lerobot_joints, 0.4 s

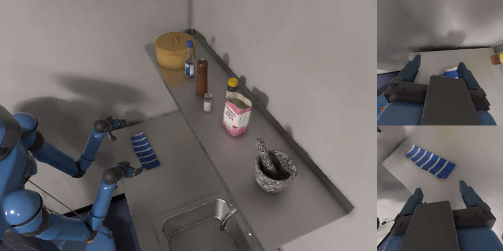R joints -27 16 130 15 -99 -11, 502 62 150, 51 55 -66, 73 -68 0, 94. L joints 12 14 133 -34 -105 42, 493 427 149, 40 64 -66, 91 -34 24, 94. Torso joints 638. Camera 447 -878 1401, 26 64 -72, 92 -38 0
{"right_j1.pos": -26.7, "right_j2.pos": 16.3, "right_j3.pos": 129.9, "right_j4.pos": 15.3, "right_j5.pos": -99.0, "right_j6.pos": -11.2, "right_grip.pos": 99, "left_j1.pos": 12.2, "left_j2.pos": 14.4, "left_j3.pos": 132.5, "left_j4.pos": -33.8, "left_j5.pos": -105.1, "left_j6.pos": 42.0, "left_grip.pos": 100, "t1.pos": 638.2}

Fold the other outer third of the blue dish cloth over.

{"done": true}
